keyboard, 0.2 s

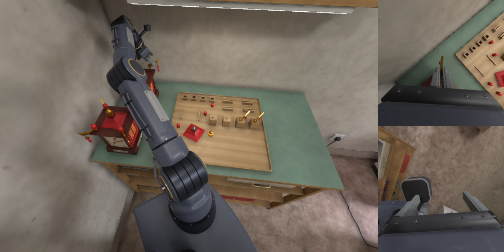R 545 374 -307, 0 100 0, 47 0 -88, 110. L -194 506 764, 35 90 27, 61 0 -79, 5. Base. Head 62 55. Camera 723, 0 82 57, 100 0 0

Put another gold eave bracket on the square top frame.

L> a2 f2 x5
